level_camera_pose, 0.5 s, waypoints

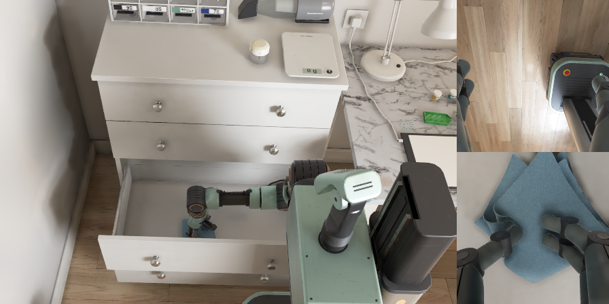R -35 1646 973, 4 100 6, -60 7 -80, 20, tips 0 -20 145, 12 18 146, -12 17 146. L -76 1153 221, 0 100 0, 1 0 100, 126, tips 0 75 145, 12 -74 147, -12 -74 147. Camera 2006, 3 77 64, 100 -4 0
R491911493504600506440507420020t500500500i500500500m500500500 L481788305500600500501500600126t500500500i500500500m500500500

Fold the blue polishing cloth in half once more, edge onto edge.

R493912495502600503440504420059t500481500i500522500m500523500
